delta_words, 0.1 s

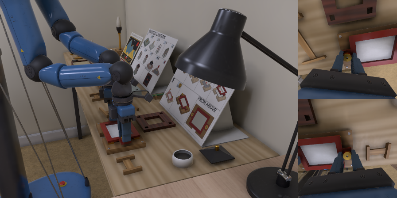R -95 492 890, -1 100 0, 41 1 -91, 27. L -151 492 1057, 0 100 0, -1 0 -100, 26. Base. Camera 541, -1 37 93, 100 3 0

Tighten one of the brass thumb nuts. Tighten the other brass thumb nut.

R right 0 cw 24 open 14 L left 1 cw 23 open 15 B500500500
